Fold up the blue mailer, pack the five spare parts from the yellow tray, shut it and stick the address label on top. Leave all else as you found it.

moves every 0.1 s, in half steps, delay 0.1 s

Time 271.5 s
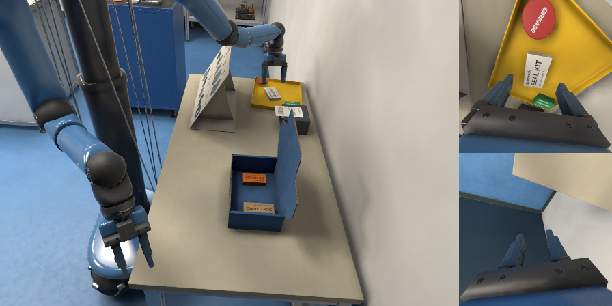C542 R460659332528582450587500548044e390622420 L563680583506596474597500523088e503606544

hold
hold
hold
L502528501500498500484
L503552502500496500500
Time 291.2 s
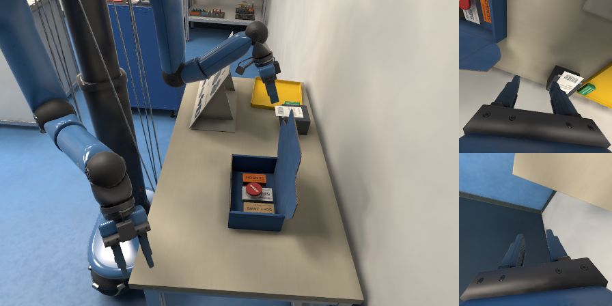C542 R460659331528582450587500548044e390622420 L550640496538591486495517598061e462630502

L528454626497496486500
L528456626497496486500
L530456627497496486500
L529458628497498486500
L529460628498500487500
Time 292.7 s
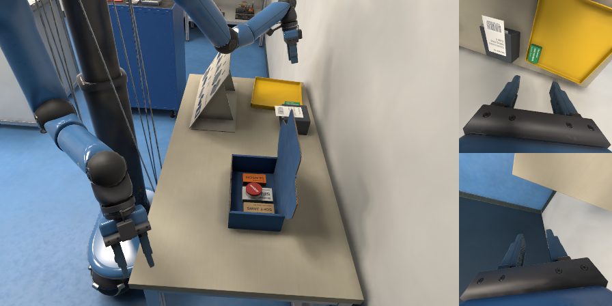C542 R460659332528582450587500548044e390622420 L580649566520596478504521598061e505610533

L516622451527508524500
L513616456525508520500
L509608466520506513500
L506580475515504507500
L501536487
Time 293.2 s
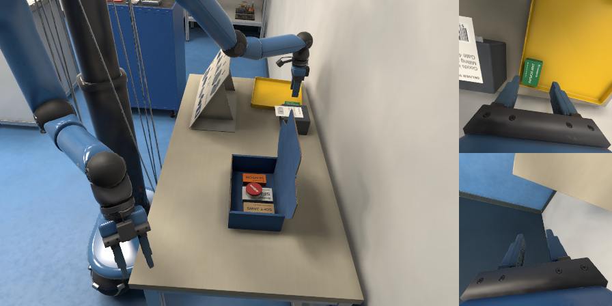C542 R460659331528582450587500548044e390622420 L584680556501600498509502600061e512609525

hold
hold
L498500499
L501508503
L502522504500502500500
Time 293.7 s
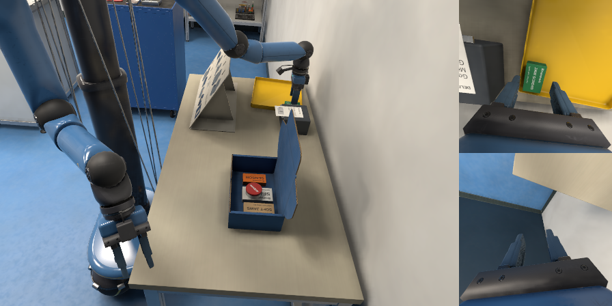C542 R460659331528582450588500548044e390622420 L584683555501600500509500600061e512609525

L502528504
L501524503
L499516502
L500508500
L499504502
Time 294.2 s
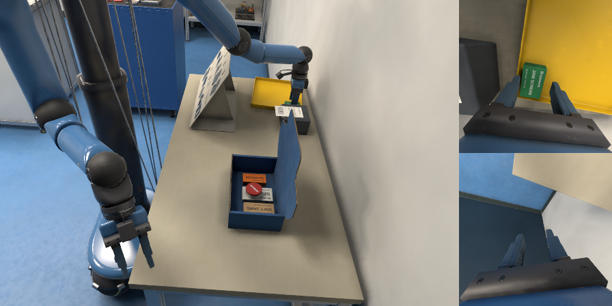C542 R460659331528582450587500548044e390622420 L585689556501600500510500600061e514607526

L501500506
L499500509
L500500512
L501502510
L501502506
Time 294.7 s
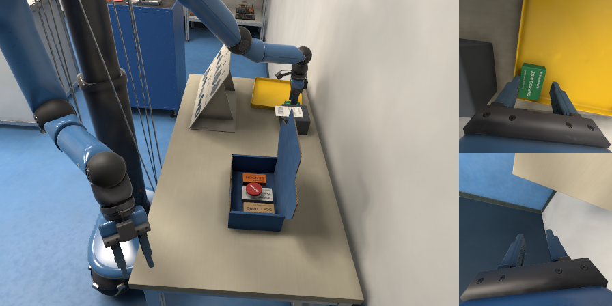C542 R460659331528582450587500548044e390622420 L585689558501600500510500600061e515605527

L501506503
L499512502
L500514500
L500512500
L500508500
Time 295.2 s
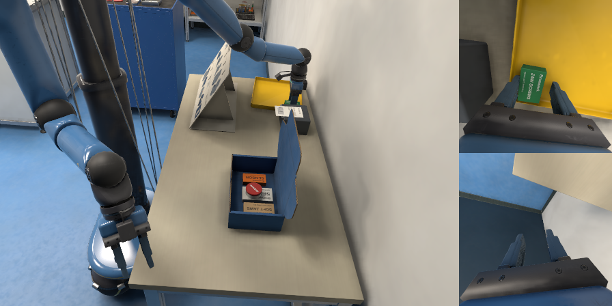C542 R460659331528582450587500548044e390622420 L585692558501600500510500600061e517603528

hold
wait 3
L500500500500500500460
L500500500500500500460
L500498500500500500460
hold
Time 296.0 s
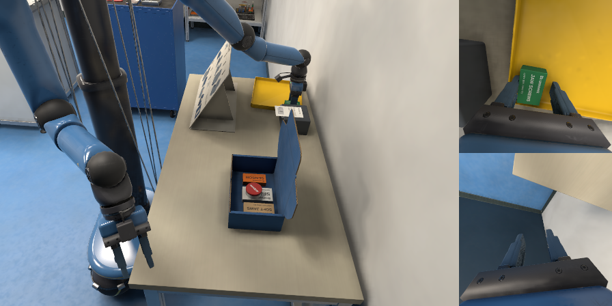C542 R460659331528582450587500548044e390622420 L585693558501600500510500600061e517603528

hold
L500500500500500500460
L500500500500500500490
L500500500500500500490
L499494502500500500490
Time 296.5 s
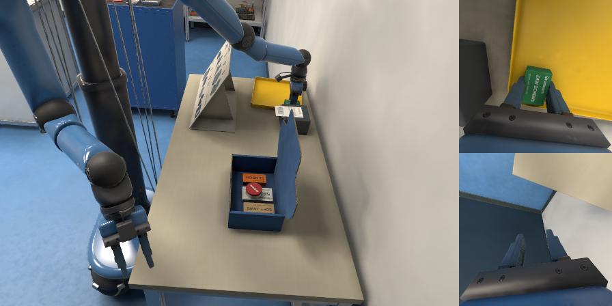C542 R460659331528582450587500548044e390622420 L585692558501600500510500600043e517603528

L499460506
L493422515498498499500
L483398532495496497500
L472386549494494494500
L466384559494492491500
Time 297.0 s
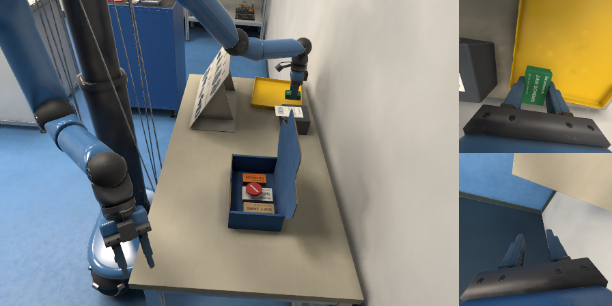C542 R460659331528582450588500548044e390622420 L583675563503600498508502600043e509610529

L464386562493492489500
L461388563495494485500
L456390560497494482500
L450390554503494476500
L442392544506494471500
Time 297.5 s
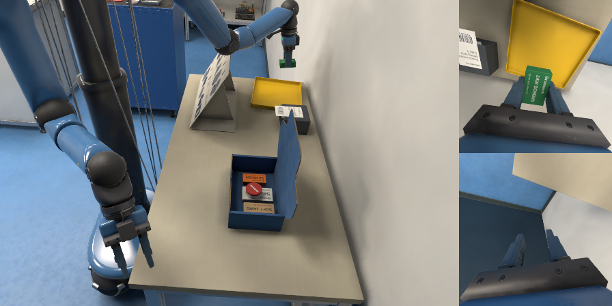C542 R460659332528582450587500548044e390622420 L572644579518598495502505600043e500612536

L434414508512492470500
L430436468520492472500
L438468429520494479500
L451496397514494492500
L465518377509496501500
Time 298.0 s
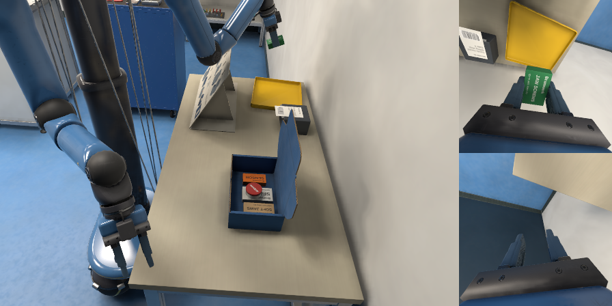C542 R460659332528582450588500548044e390622420 L555627572541591511495490599043e482624522

L473528373504498505500
L477532373500500507500
L480534372496500507500
L479534371493502507500
L480532370491502506500
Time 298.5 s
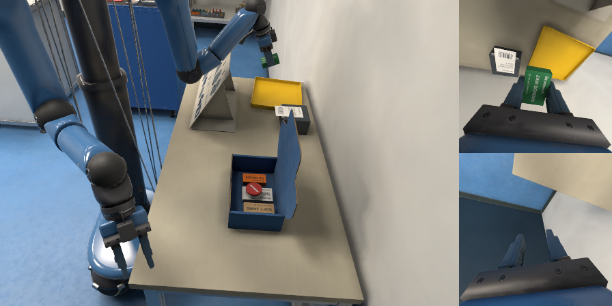C542 R460659331528582450588500548044e390622420 L548635537536592513494488599043e467629505

L481532368489502507500
L481534368488504509500
L483534367489504510500
L482534369489504510500
L481534368489504510500
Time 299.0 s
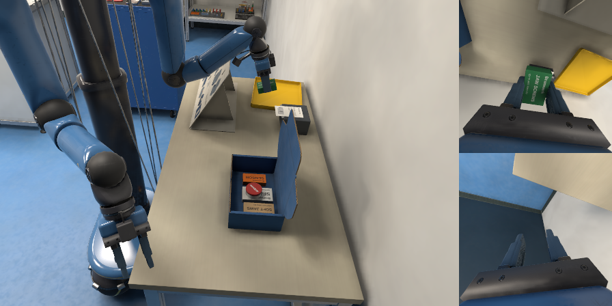C542 R460659331528582450588500548044e390622420 L543644501529596505497496600043e458630502

L481532368489502510500
L483532367490502513500
L483532367492504514500
L483530367496504514500
L485530368499502513500
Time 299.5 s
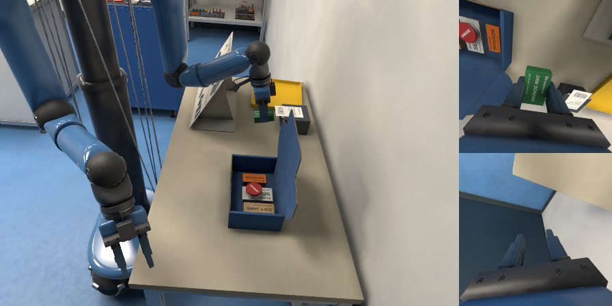C542 R460659331528582450588500548044e390622420 L538653465518598497500503600043e465630498

L488528368499502513500
L490526369499502513500
L490528369500502512500
L490530369503504511500
L490536372502504508500
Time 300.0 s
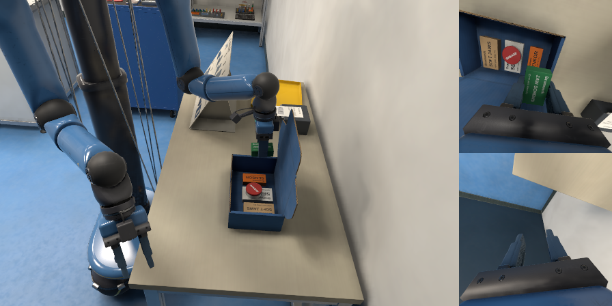C542 R460659331528582450588500548044e390622420 L536662430506600499501501600043e478625482

L489542373500502507500
L491558389500502507500
L493576409
L495580443
L498570480
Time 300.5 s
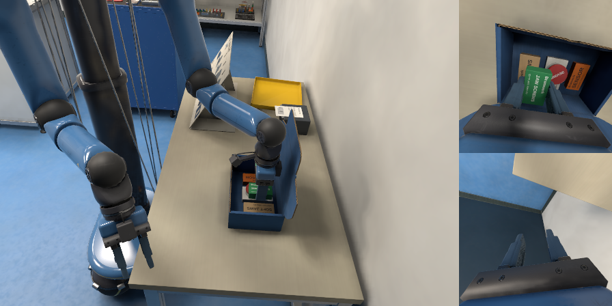C542 R460659331528582450588500548044e390622420 L533678400500600501503499600043e486617464

L499544497
L499516502
hold
hold
R502498520502470501500 L500500500500500500510
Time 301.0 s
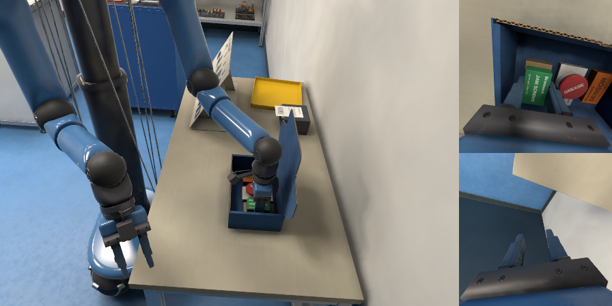C542 R460659332528582450587500548044e390622420 L533686399501600500503500600043e486616463

R505496541501440503500 L500494500500500500509
R506494551501432503500 L499452502500502500500
R506494551502430501500 L499408506498508499500
R503494552502430501500 L498404522491526495500
R501492552501430503500 L494426541486546492500
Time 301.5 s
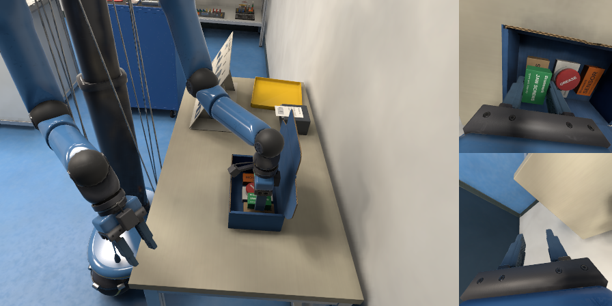C542 R461658343548583472549501587044e385624421 L533673400502600498509502600052e484619467

R501494552502430504500 L493450550485556491500
R501494552503430502500 L493466552485560491500
R501494552503430502500 L493472552483560489500
R499494551502430504500 L492472551483560489500
R496494552501430503500 L490472550484560488500
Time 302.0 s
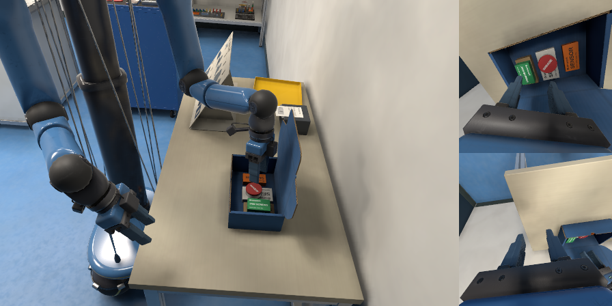C542 R461656357553584509484500599044e386622416 L531661414506598480559513580052e475626484

R494496548501434503500 L490472550484560488500
R497496528502460501500 L489472552483560489500
L489472552483560489500
L488472549484558488500
L489474545486552489500
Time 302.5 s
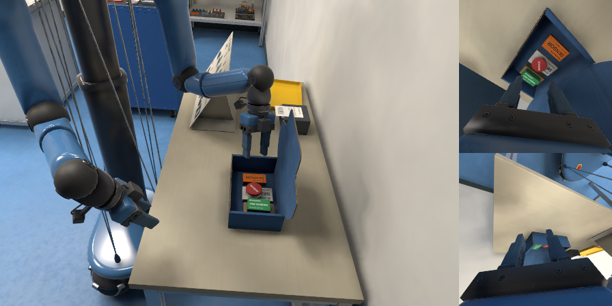C542 R460656365545585528448499586044e389620413 L528653428500592462594513532052e468629495

L495484527491532495500
hold
hold
R500500500
hold
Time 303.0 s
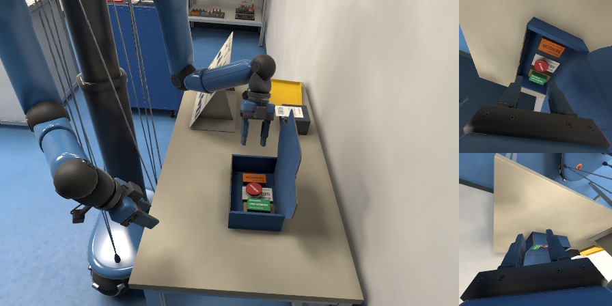C542 R460656365545585528449499586044e389620413 L527651432495590457599511512052e468629496

B503496506
B508490518
B513484531
B518479542
B523473552
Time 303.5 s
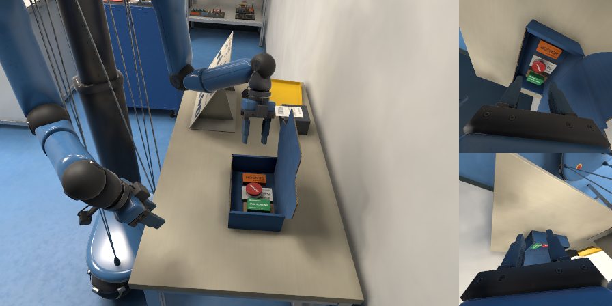C542 R467655364543585531443499582044e393620405 L529650436498590457597511519052e464629494

B527469561
B530466568
B532464573
B533463575
B533464574
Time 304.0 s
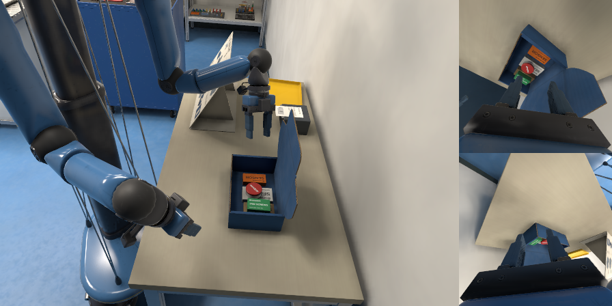C542 R491655360534585541424499565044e410620381 L533650445509590458590511543052e456629486

B532465572
B530467567
B526470560
L499500503 B522474551
B517480540
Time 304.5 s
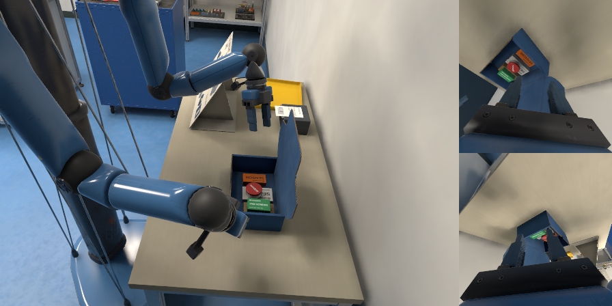C542 R516656363522585548410498544044e431620364 L535651456519590462576511564052e450629477

B512486528
B506492516
hold
R497498503
hold
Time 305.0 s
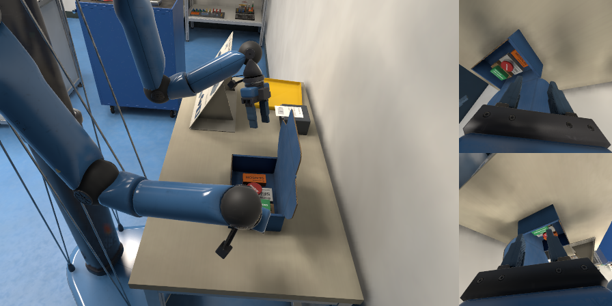C542 R522656366518585550407498537044e436620361 L535651460522590463571511570052e449629474

hold
hold
hold
R542496497500500500522 L521504509497522493514
R582490497 L538508522494544485500
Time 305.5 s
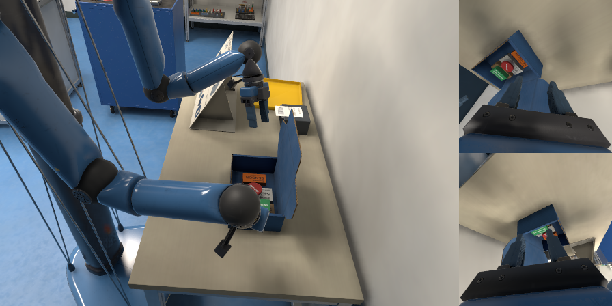C542 R523656366519585550407498537044e439618360 L535651460522590463573511568052e451629475

R593486503 L547510523494552483500
R585490515 L550512513494550483500
R564492533 L543506484496536489500
R540492549 L532498454500520494500
R523492553 L521494443500508496500
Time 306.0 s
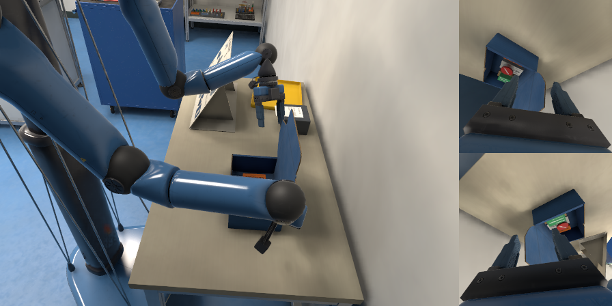C542 R545653371518585550407498537066e456607360 L548653461515585450595503533066e464626477

R516492547 L514494447
R509496529 L508496469
L503498490
hold
hold
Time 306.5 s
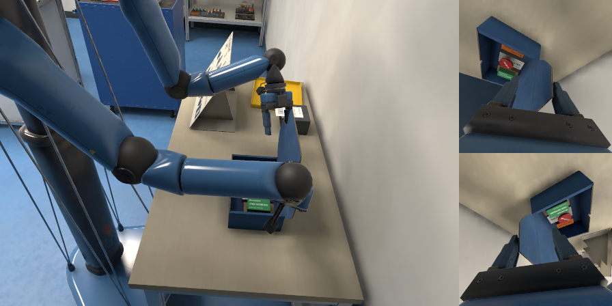C542 R548652379519585549407499537066e458606363 L550652452515585450595501531066e465625475

hold
hold
L498498501
L496496501
hold
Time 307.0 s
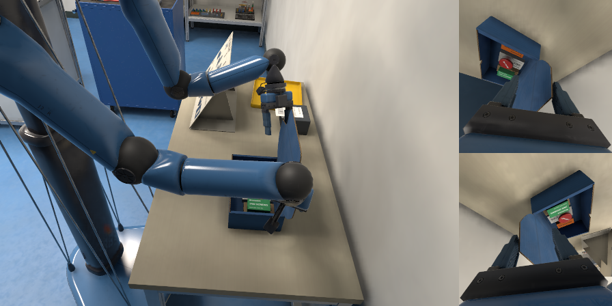C542 R548652379519585550407499537066e458606363 L550652452515585450595501531066e465626475

hold
hold
R500500500500500500460 L500500500500500500460
R498498501500500500460 L500500500500500500460
R498498501500500500460 L500500500500500500460
hold
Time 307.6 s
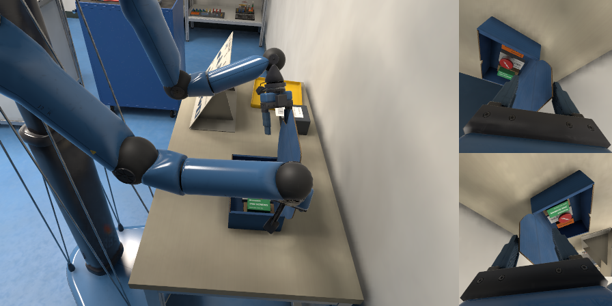C542 R548652379519585549407499537066e458606363 L550652452515585450595501531058e465626475

R500500500 L500498500500500500460
R500500500500500500460 L500498500500500500460
R500500500500500500460 L500500500500500500471
R499498498500500500473
hold
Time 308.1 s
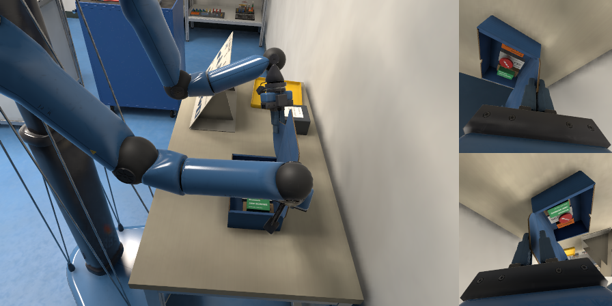C542 R548652379518585550407498537009e458606363 L550652452515585450595501531006e465625475

hold
R496500501499516498500 L494502500499484498500
R486502508500544494500 L482504498500456494500
R475502514502564493500 L474504495499436492500
R472502517502570493500 L471506492497430493500
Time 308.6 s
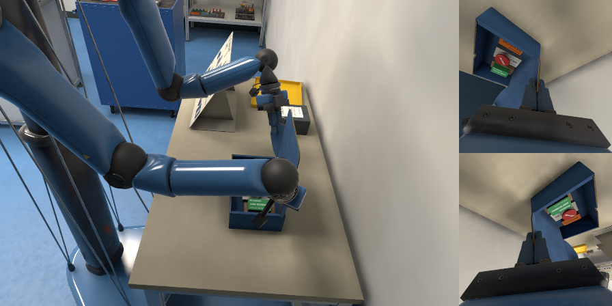C542 R545653380535584542421502561006e446615366 L548652451532584456583498556006e453628474

R475502518503570490500 L474508488496430491500
R479504519505568490500 L478510487496430489500
R482504520506566489500 L479510484493432488500
R484506521506566489500 L481512484491434488500
R486506520508562486500 L483512483489438487500
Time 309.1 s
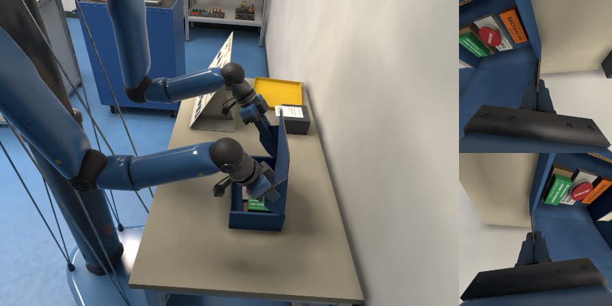C542 R539654385563576513476504597006e424626374 L542653447562577484531495595006e431630475

R487506518510556486500 L483514483488444485500
R483512513508538482500 L481518488491462482500
R477518507505516479500 L474524495494484479500
R472524504501504480500 L470530499497496480500
R469530503499500485500 L468536499499500485500
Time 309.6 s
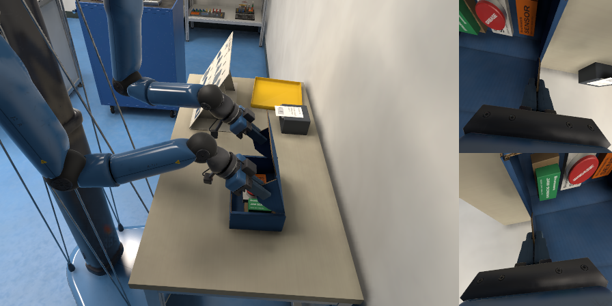C542 R534657388579561496505499600006e409629375 L536656445579561499501501600006e419628483

R471534503500498489500 L470542501500500489500
R475536503501498491500 L473544502499500492500
R479536502500500494500 L477544502500502494500
R484534502500500494500 L481544501500502494500
R485532501500500494500 L485542501500500496500
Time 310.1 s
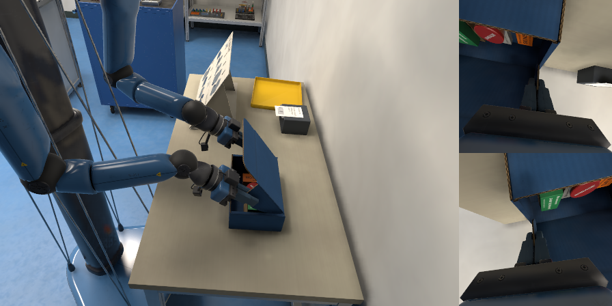C542 R528666388586551497505498600007e399630374 L530664445586550498502501600007e413625489

R490530502500500494500 L490538502500500496500
R494522500499500498500 L494530500499500496500
R496514501
hold
R501504502500500504500
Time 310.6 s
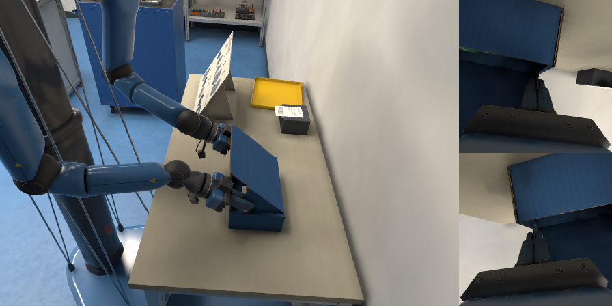C542 R526669388589546497505498600006e397630373 L528668445589546498502501600006e412625491

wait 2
R501504502500500504540 L501512502
R501504502500500504540
R501504502500500504540
R501504502500500504540
R501504502500500504540
R503502501499500503540
R502500499501500502540
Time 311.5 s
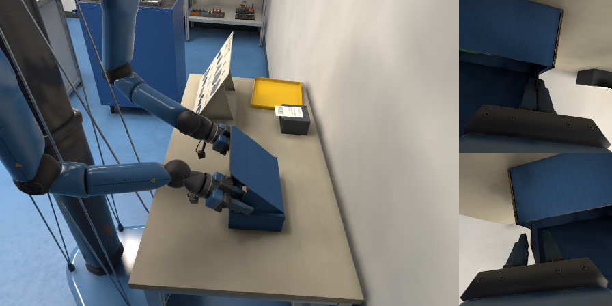C542 R526670388588547497505499600046e397630373 L528669445589546497502501600006e412625491

R502502499501500502540
R502502499500500500538
hold
hold
hold
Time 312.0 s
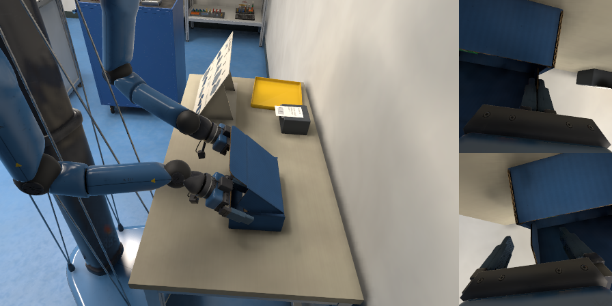C542 R526670388588547497505498600094e397630373 L528669445589546497502501600006e412625491

R477488500
R431462499
R422458470
R456478418
R491486405493492505500
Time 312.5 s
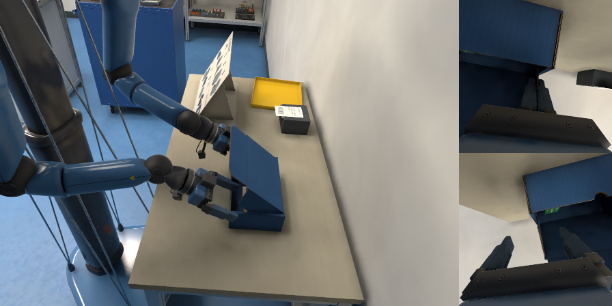C542 R513663380588547497504498600094e383629371 L528669445589546497502501600006e412625490

R510478436478478510500
R518468469469468514500
R521462494462460519500
R523456510457456521500
R525452514455452522500
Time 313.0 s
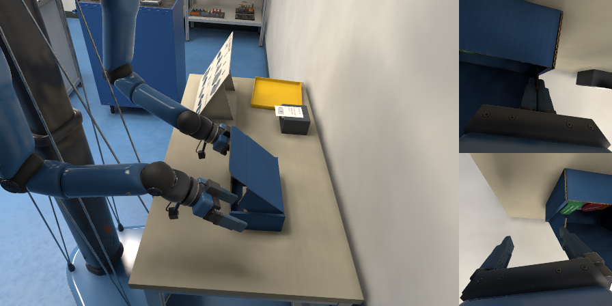C542 R517654372579560508472525592094e392630374 L528669445589546497502501600006e412625490

R525452514455452523500
R525454514455452523500
R523454515455452522500
R521454516455452522500
R520454520455452523500
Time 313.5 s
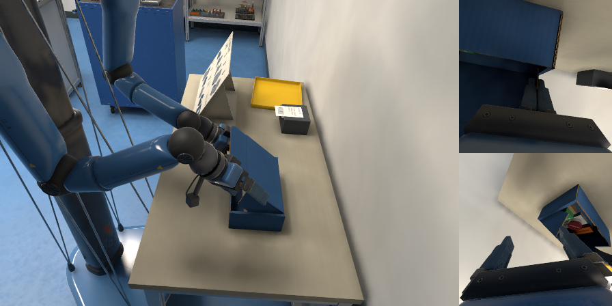C542 R523641376560579510429548552094e415628373 L528669445589546497502501600006e412625490

R518458540457452523500
R513464563457454523500
R509480584466464517500
R505496599478476510500
R503510593490488506500
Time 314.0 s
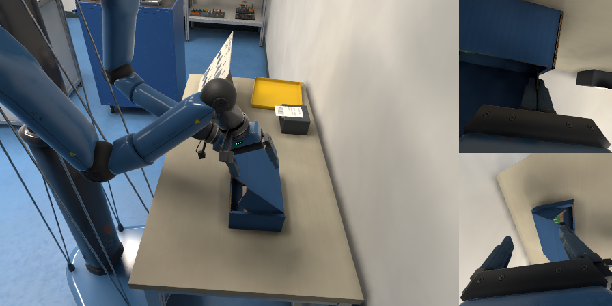C542 R526634395544590500410544505094e433622381 L528669445589546497502501600006e412625491

R501518577
R502512544500500500500
R501504515
hold
hold
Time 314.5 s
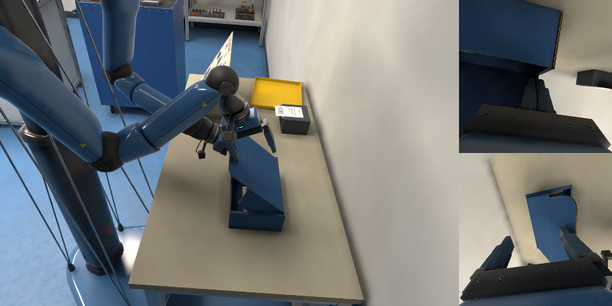C542 R526636405543591499410543503094e434621385 L528669445589546497502501600006e412625490

hold
hold
R503502501
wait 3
L500506500501500504540
L500506500501500504540
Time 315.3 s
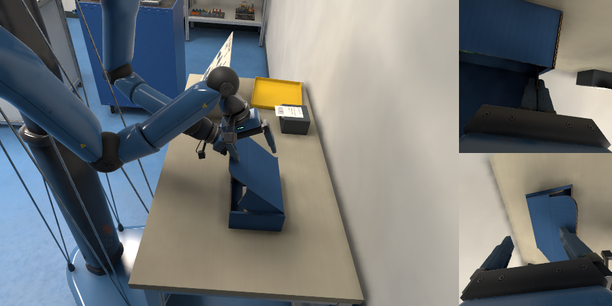C542 R526636405543590499410543503094e434621385 L528669445589546497502501600006e412625490

L500506500499500503540
L500504500499500503540
L499500498501500502540
L499500498500500500540
L500500500500500500537
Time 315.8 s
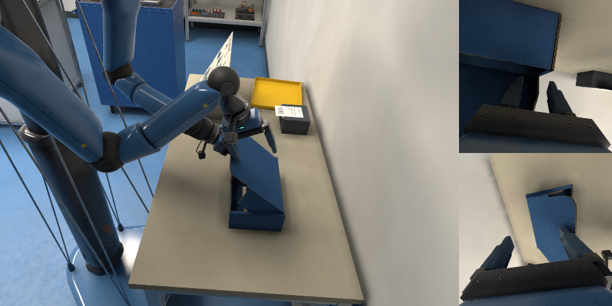C542 R527636406542591499410542503094e434621385 L529670445588547498502501600064e412625490

L498500501
hold
hold
L479488502
L435466503
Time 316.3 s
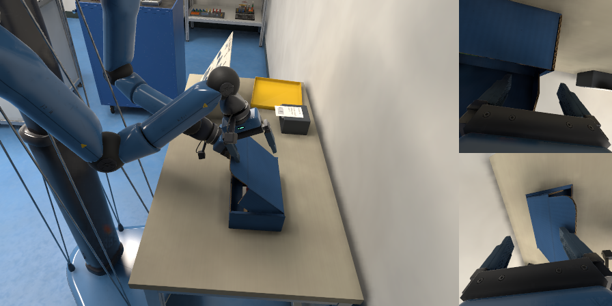C542 R527636406543591499410543503094e434621385 L528670445588548498502501600093e411624492

L422458521
L456474558
L488490582
L509498569500498506500
L529500542500498517500
